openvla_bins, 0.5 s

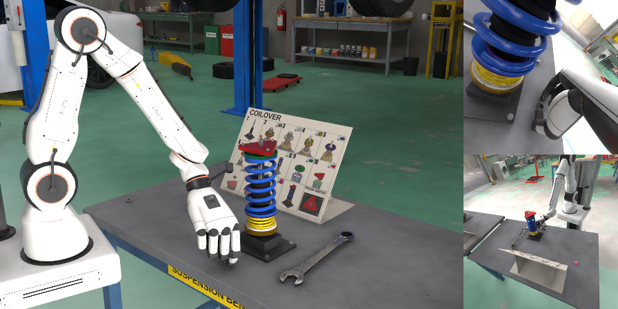R -23 275 1346, 2 95 31, 49 26 -83, 10, tips 24 43 155, 25 88 156, 9 61 96, -14 57 86, -29 57 78. Camera 1391, -2 -95 -31

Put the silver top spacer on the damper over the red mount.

128 110 121 128 126 127 0 128 128 128 128 128 128 128 130 125 127 130 126 127 130 125
